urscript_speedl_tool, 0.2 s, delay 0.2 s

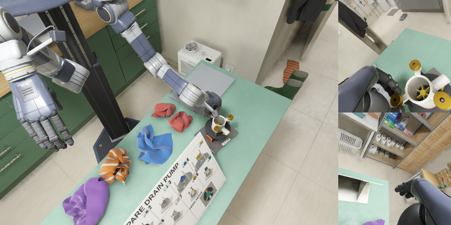R -296 439 283, 0 100 0, 44 0 -90, 96, tips 15 -12 123, 21 106 124, 4 106 125, -13 107 122, -28 104 102. L 133 824 560, 0 100 0, -78 0 -62, 21, tips 16 -28 125, 24 -62 126, 6 -66 125, -10 -40 66, -22 -40 59. Base. Camera 966, -6 82 57, 100 7 0

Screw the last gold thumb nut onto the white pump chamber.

speedl(in_tool([0.000, 0.000, 0.000, 0.00, 0.00, 0.00]), a=5) # right
rq_move(0) # right
set_thumb([0.000, 0.000, 0.000]) # right
set_index([0.000, 0.000, 0.000]) # right
set_middle([0.000, 0.000, 0.000]) # right
set_ring([0.000, 0.000, 0.000]) # right
set_little([0.000, 0.000, 0.000]) # right
speedl(in_tool([-0.005, 0.000, 0.005, 0.00, 0.00, 0.70]), a=5) # left
rq_move(253) # left
set_thumb([0.016, -0.093, -0.041]) # left
set_index([-0.005, 0.047, -0.015]) # left
set_middle([-0.005, 0.044, -0.017]) # left
set_ring([0.000, -0.001, -0.012]) # left
set_little([0.004, 0.000, -0.010]) # left
set_base([0.000, 0.000, 0.00])
